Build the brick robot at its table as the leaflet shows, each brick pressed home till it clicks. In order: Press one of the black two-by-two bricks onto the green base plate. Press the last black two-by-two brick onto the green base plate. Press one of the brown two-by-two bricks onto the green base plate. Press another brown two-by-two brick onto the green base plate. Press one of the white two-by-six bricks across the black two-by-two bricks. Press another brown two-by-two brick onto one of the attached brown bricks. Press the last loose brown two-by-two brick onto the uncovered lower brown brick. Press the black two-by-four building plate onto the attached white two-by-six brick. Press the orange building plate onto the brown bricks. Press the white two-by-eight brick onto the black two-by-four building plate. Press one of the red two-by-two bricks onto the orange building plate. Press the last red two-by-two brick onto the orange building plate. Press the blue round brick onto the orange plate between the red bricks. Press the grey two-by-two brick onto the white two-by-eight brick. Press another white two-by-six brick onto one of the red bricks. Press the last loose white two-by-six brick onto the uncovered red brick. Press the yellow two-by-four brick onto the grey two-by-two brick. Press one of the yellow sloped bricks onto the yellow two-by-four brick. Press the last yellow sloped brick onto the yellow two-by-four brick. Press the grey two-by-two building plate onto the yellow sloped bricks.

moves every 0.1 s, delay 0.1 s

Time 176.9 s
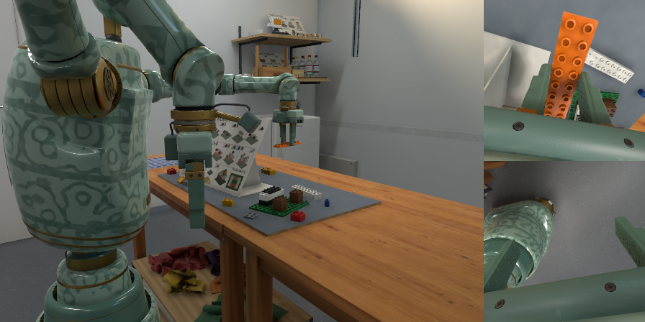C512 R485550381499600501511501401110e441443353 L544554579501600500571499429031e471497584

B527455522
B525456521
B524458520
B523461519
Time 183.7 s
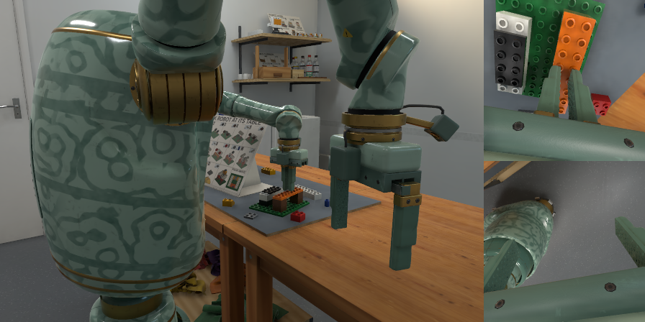C512 R538549351499600500529501404110e500443316 L536581520500600500577500436011e475510555

L499509500
L499512500
L499513500
hold
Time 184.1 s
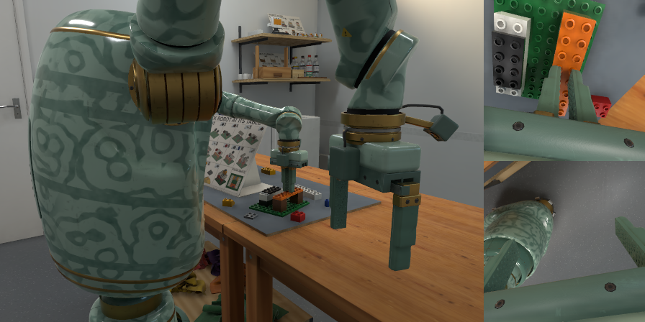C512 R537549351499600501529501404110e500443316 L536581520501600500577500436011e475510555

hold
L499506500
L499497500
L499488501499498500500
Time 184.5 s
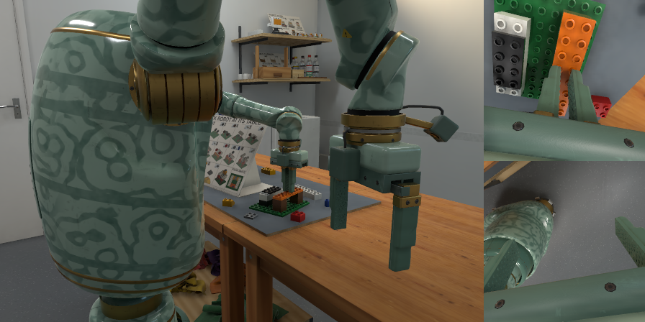C512 R537550351499600501529501404110e500443316 L536581520500600500577500436011e475510555

L501479502499495500535
L504482508500490500500
L507490514500485500500
L510496518500483500500
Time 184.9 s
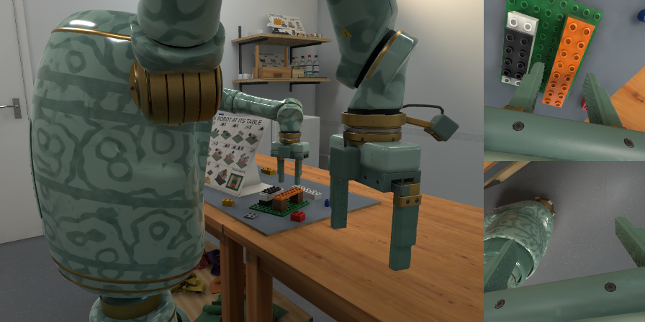C512 R537549351499600501529501404110e500443316 L537575522500600500583500445046e475508555

L510499519500482500500
L510502518500482500500
L510503518500483500500
L510503519500483500500
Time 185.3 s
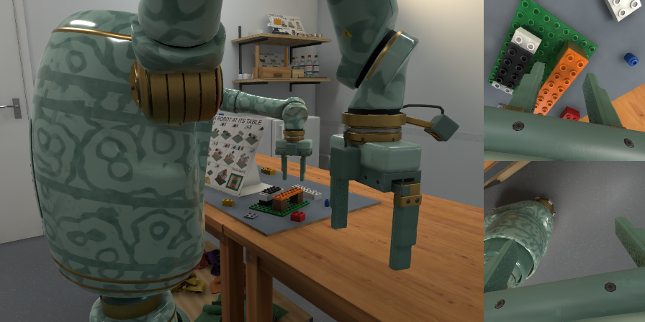C512 R537549351499600500529501404110e500443316 L542575530500600499595500469046e475508555

L510504519501482500500
L510504518501482500500
L510504518500482499500
L510504518500483499500
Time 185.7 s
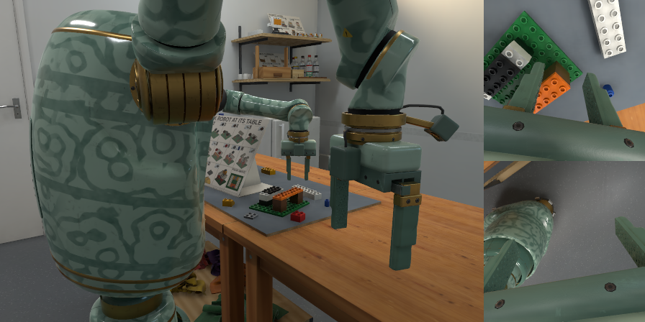C512 R538549351499600500529501404110e500443316 L546577538499600500600501495046e477509554

L510505518500483500500
L510505518500482500500
L510505518501482500500
L510505519501483500500
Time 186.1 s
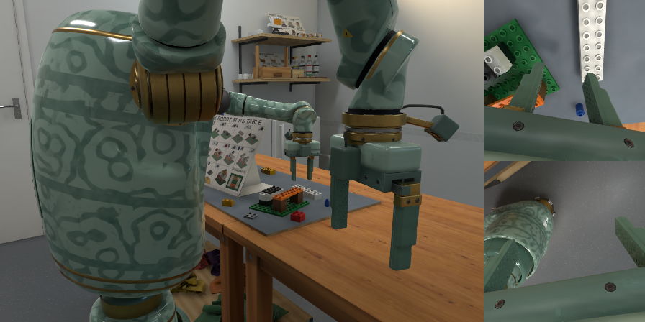C512 R538549351499600500529501404110e500443316 L551579546500600499598501521046e480511553

L510505518500483499500
L509505517500483499500
L508504515501485500500
L505502509501491500500
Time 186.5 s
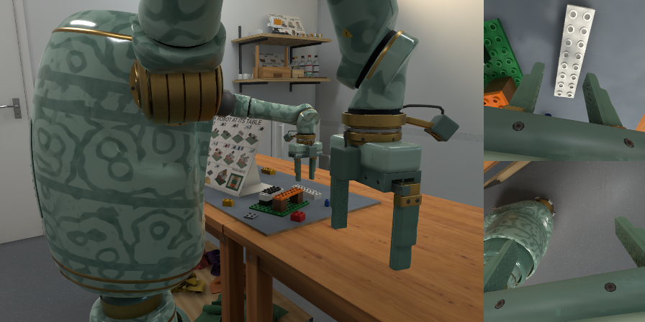C512 R537549351499600500529501404110e500443316 L555581553500600499589500545046e484513550

hold
hold
hold
L499510500
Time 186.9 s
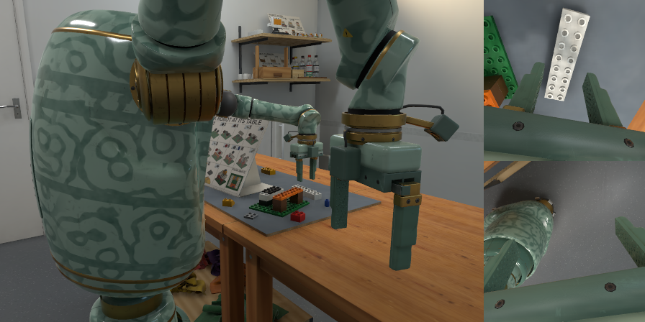C512 R537549351499600500529501404110e500443316 L556582555500600500587500550046e485513549

L498520500
L498523500
L499521500
L500515500
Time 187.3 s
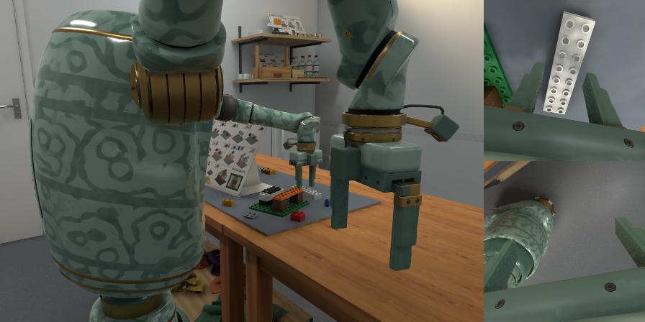C512 R538549351499600500529501404110e500443316 L556590555500600500587500549046e486516548

L500508499500501499500
L499503500
hold
hold
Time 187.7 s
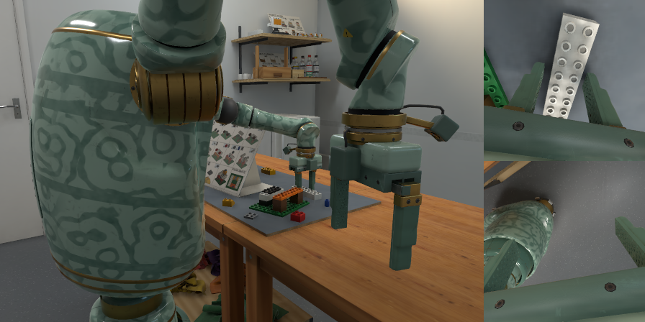C512 R538549351499600500529501404110e500443316 L555593555500600500587500549046e486519547

L500499500500500500484
hold
hold
hold
L500500500500500500490
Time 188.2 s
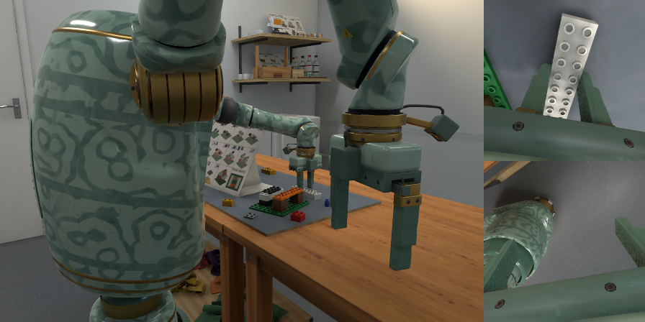C512 R538549351499600500529501404110e500443316 L556593555500600500587500549031e486519547

L500500500500500500490
L500499500500500500490
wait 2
L499500499
hold
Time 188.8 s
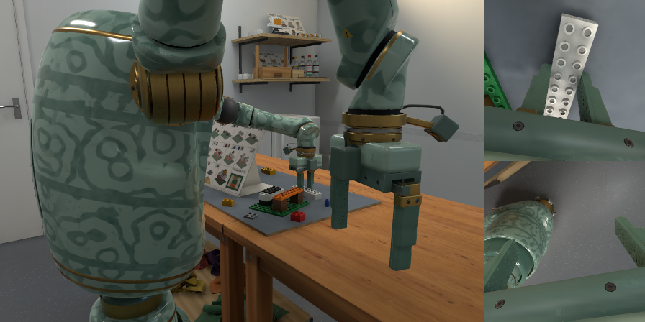C512 R538549351499600500529501404110e500443316 L556593555500600500587500549030e486519547

hold
hold
L500487500
L499475500500501500500
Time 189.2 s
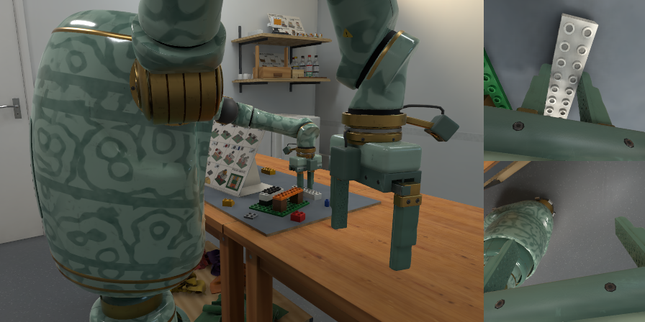C512 R538549351499600500529501404110e500443316 L556593555500600500587500549030e486519547

L498468495500507500500
L496468489500514500500
L495471481500518500500
L493477475500519501500
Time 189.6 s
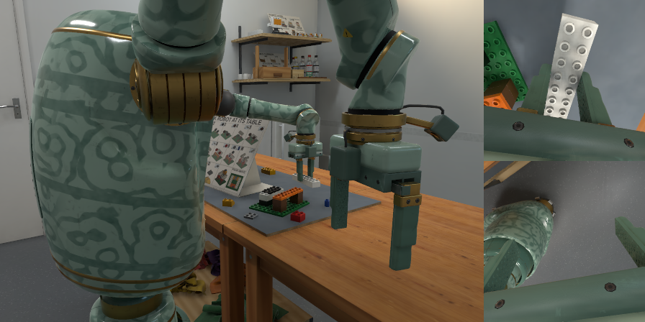C512 R538549351499600500529501404110e500443316 L555580552501600500593499536030e483512550

L492482470500519501500
L491486468499519501500
L491490466499519500500
L490492465500519500500
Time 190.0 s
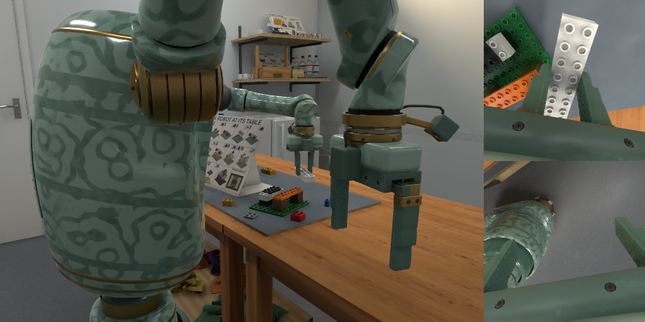C512 R538549351499600500529501404110e500443316 L551573539500600500600500509030e481508553

L490494464500519500500
L490495464499518501500
L491496465499518501500
L491496465500519500500
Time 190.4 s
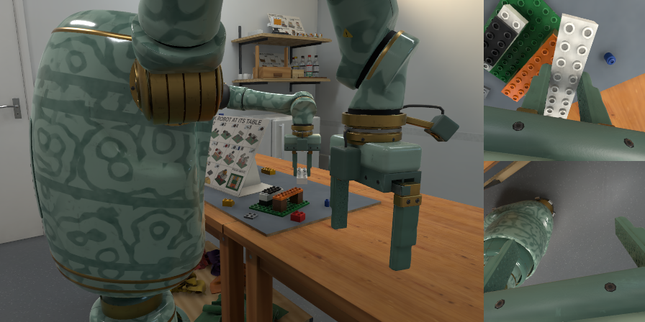C512 R537549351499600500529501404110e500443316 L547570524500600500598500481030e481506553

L490495465500519500500
L490495465499519500500
L491496467499517501500
L492497472500515501500
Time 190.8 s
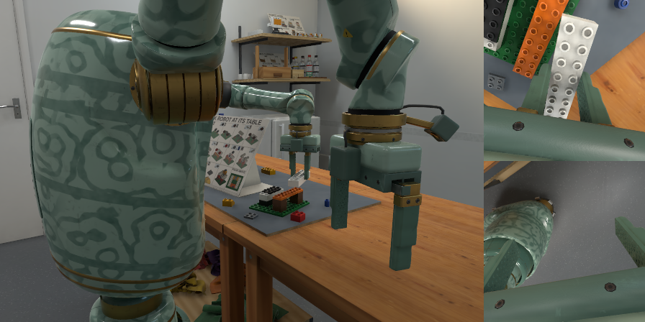C512 R537549351499600500529501404110e500443316 L543569509500600500589499455030e484505551

L495498483500509500500
hold
hold
L500500500500500500500
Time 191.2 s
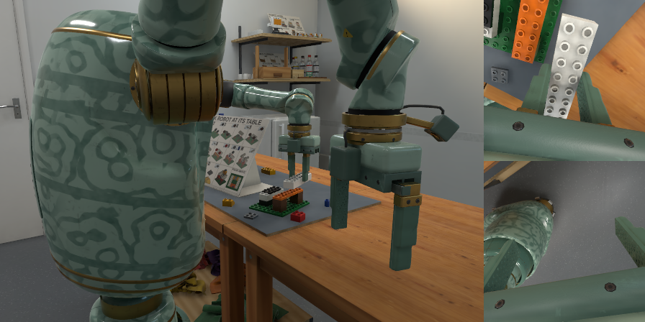C512 R537549351499600500529501404110e500443316 L541568503500600500584500445030e486505550

Le500504500
B499507500
B497519501
B496531502
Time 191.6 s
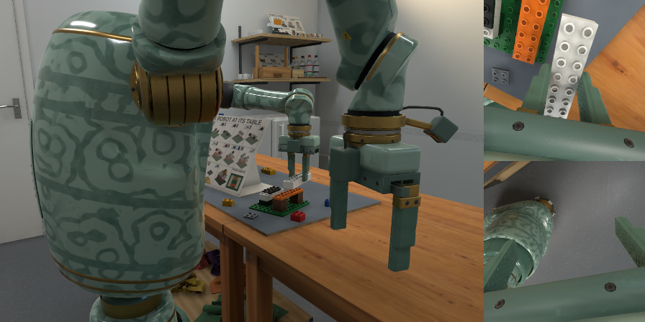C512 R537550352499600501529501404110e499443317 L541568504500600500584500445030e486506551

B495540503
B494545503
B493545502
L499499500 B494539502
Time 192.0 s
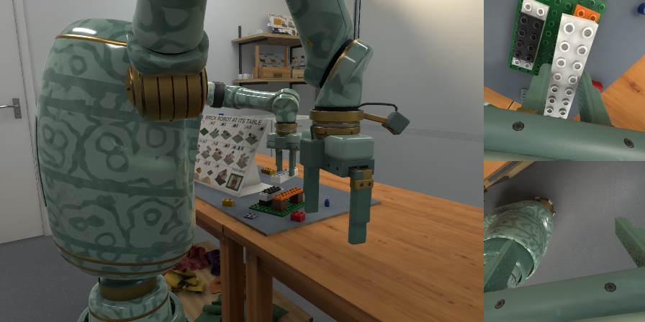C512 R530549370499600500529501404110e493443332 L533568522500600500584500446030e478506566

B496530502
B498518501
hold
hold
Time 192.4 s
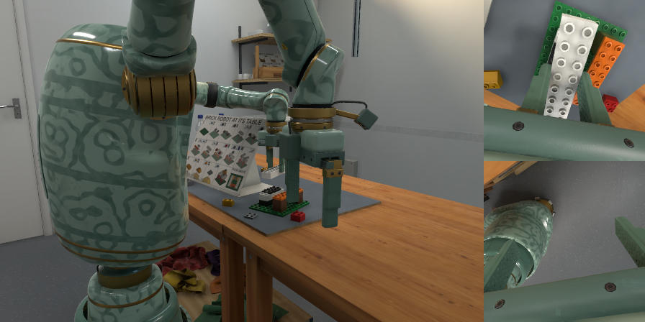C512 R526549380499600500530500405110e488443344 L528568532500600499584500446030e472506578

hold
hold
hold
hold
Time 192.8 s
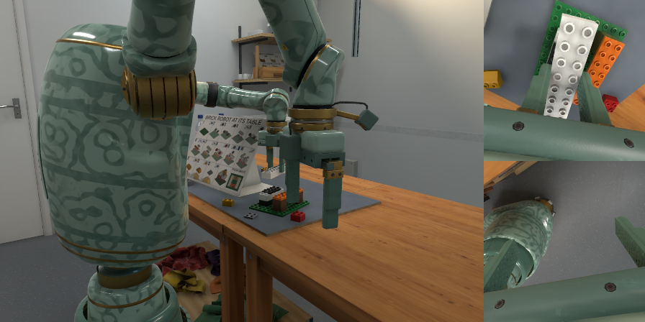C512 R526549380499600500530501405110e488443345 L528568532500600500584500446030e472506578

hold
L496507498500506500500
L492515495500511500500
L491518495500509500500
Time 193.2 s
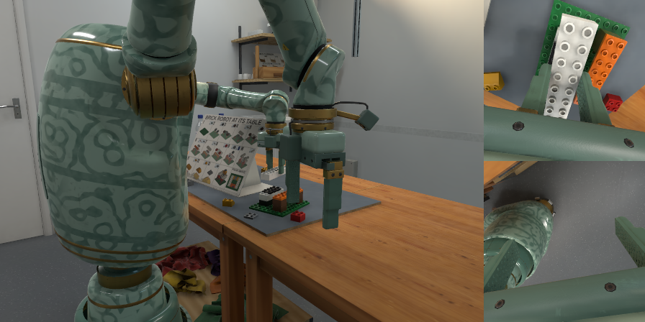C512 R526549380499600500530501405110e488443345 L527570531500600500581500441030e472506578

L493515495500505500500
L496508497
L498502499500501500500
hold
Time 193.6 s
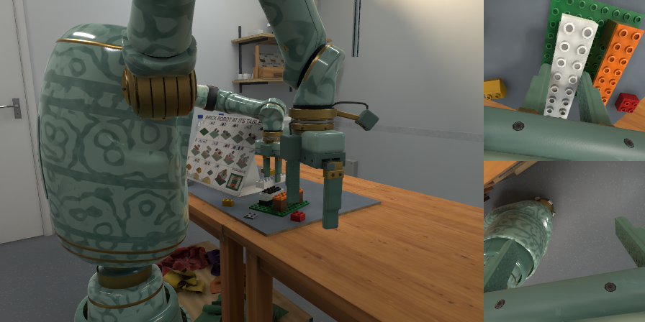C512 R526549380499600500530501405110e488443345 L524575530500600500577500436030e472509578

hold
L500505501
L501509501
L500509501
L500506500
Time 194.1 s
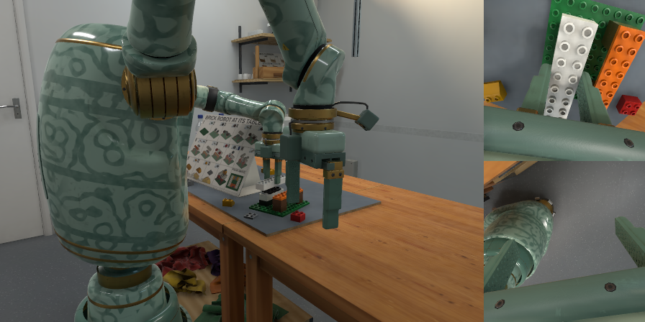C512 R526549380499600500530501405110e488443345 L524578530500600500577500436030e472510578

L500504500
L500502500
L499501500
hold
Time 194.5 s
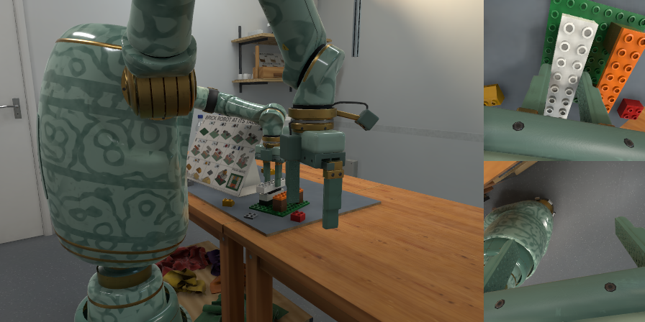C512 R526549380499600500530501405110e488443345 L525579530500600500577500436030e472511577

hold
L499505500
L499509500
L499513500
L499516500
hold
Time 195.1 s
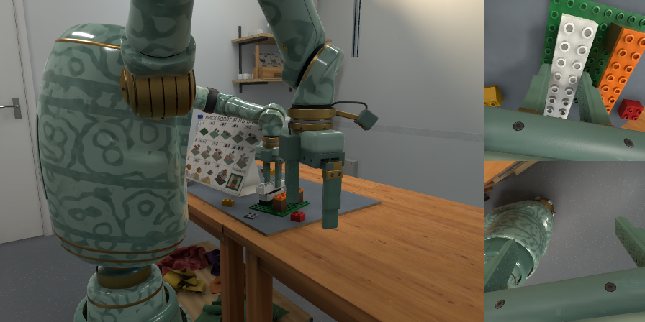C512 R525549380499600501530501405110e488443345 L525580530500600500577500436031e471512577

hold
hold
L499506500
L499501500499500500515
L499499500
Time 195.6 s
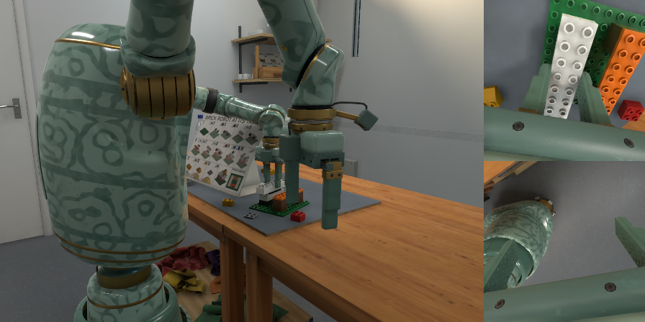C512 R525550380499600501530501405110e488443345 L525580530500600500577500436030e472512577

hold
hold
L500497500
L500488499
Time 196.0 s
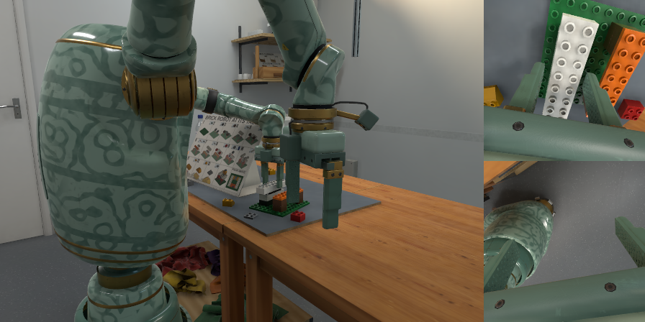C512 R526549380499600500530501405110e488443345 L524580530500600499577499436045e471512578

L501478496
L506476483
L513482468501499501500
L518491457501498501500
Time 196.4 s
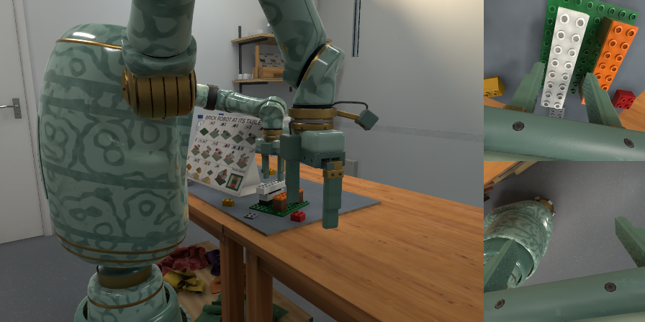C512 R526549380499600500530501405110e488443345 L526573527501600499577499436045e473508577

L520498452500498500500
L519504451500498500500
L518509453500498500500
L515515461
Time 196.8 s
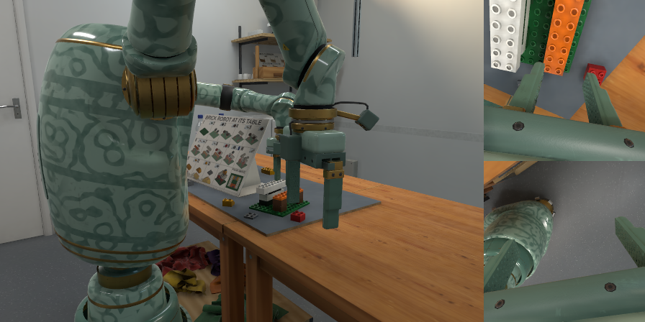C512 R526549380499600500530501405110e488443345 L534571508499600500578501438045e489509564

L511519471499499499500e515517475
L507520483499499499500e507518484
L503519492500499499500
L501512497
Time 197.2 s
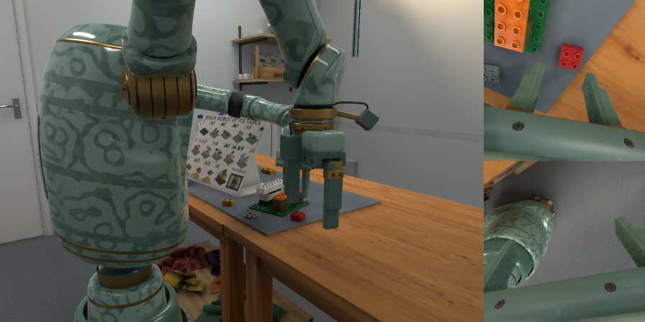C512 R526549380499600500530501405110e488443345 L539579494499600500580501439045e496515552

hold
hold
hold
hold
hold
